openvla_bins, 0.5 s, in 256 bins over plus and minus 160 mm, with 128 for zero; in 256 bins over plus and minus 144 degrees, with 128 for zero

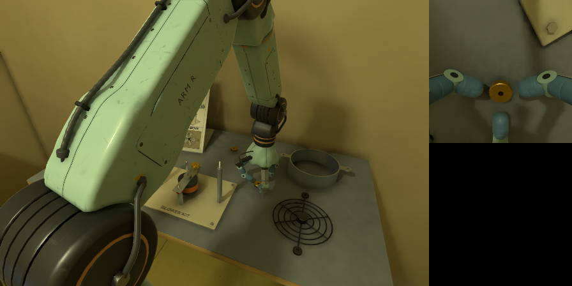R 138 125 763, -1 85 52, -7 -52 85, 39, tips 0 -28 133, 24 14 132, -24 14 133. Base. Camera 526, 0 -85 -53

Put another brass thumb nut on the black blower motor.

128 136 133 128 128 128 71 128 128 128 128 128 128 128 128 128 128 128 128
